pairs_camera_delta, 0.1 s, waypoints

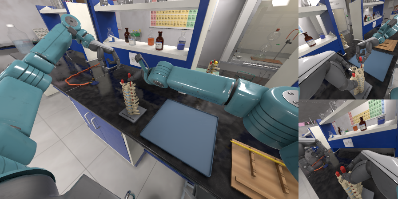R -93 -106 504, -83 24 50, 30 -57 77, 0, tips 16 38 124, 17 53 124, 6 45 63. L -187 -157 502, 25 93 26, -85 33 -40, 29, tips 15 -16 125, 15 -77 126, 7 -43 74. Base. Head 23 40. Camera 527, 0 -77 -64

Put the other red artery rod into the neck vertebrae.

R: position x=+0 y=+20 z=+16 rotation rx=+0.0 ry=+0.4 rz=+0.3 thumb thumb_x=+0 thumb_y=+6 thumb_z=-2 index index_x=+1 index_y=-8 index_z=-3 | L: position x=+0 y=+0 z=+0 rotation rx=+0.0 ry=+0.6 rz=+0.4 grip=+1 thumb thumb_x=+1 thumb_y=+0 thumb_z=+0 index index_x=+0 index_y=+0 index_z=+0 middle middle_x=+0 middle_y=+0 middle_z=-1 | base forward=+0 left=+0 turn_left=+0.0 | head pan=-0.1 tilt=+0.2
